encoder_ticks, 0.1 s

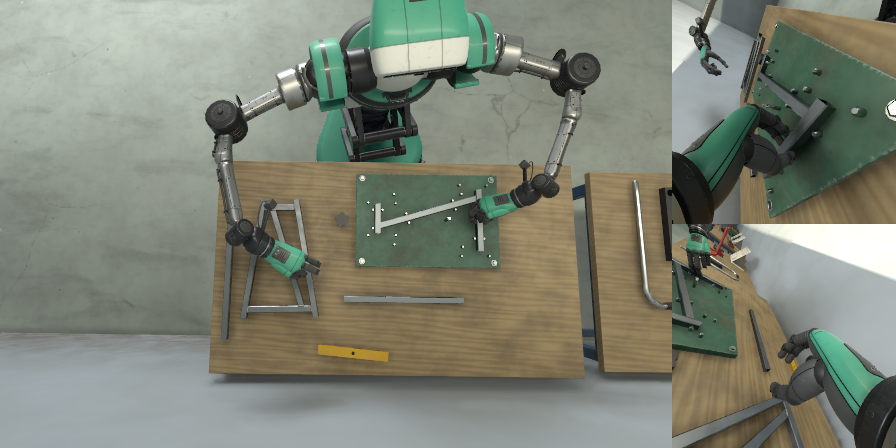R joints 95 80 -68 86 134 -59 -54, 585 -359 166, 27 32 -91, 58 70 42, 40, tips 15 19 124, 24 74 125, 6 74 125, -10 40 66, -21 39 59. L joints 106 70 -95 102 127 -55 -92, 546 205 42, 42 -15 -90, 24 97 -5, 14, tips 15 -31 124, 24 -61 125, 5 -61 125, -10 -43 56, -22 -41 51. Torso joints 149. Base. Camera 618 -287 1200, -12 3 -99, 19 98 0
3128,2960,1270,3027,3571,1378,1439,40,15,19,124,24,74,125,6,74,125,-10,40,66,-21,39,59,3258,2840,968,3213,3489,1425,998,14,15,-31,124,24,-61,125,5,-61,125,-10,-43,56,-22,-41,51,149,0,0,2048

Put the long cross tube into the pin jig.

3128,2960,1270,3027,3572,1378,1439,40,15,18,124,24,75,125,6,75,125,-10,41,65,-21,39,60,3253,2841,968,3214,3488,1429,994,0,15,-55,115,22,-49,122,6,-49,120,-10,-43,56,-21,-41,52,149,0,0,2048
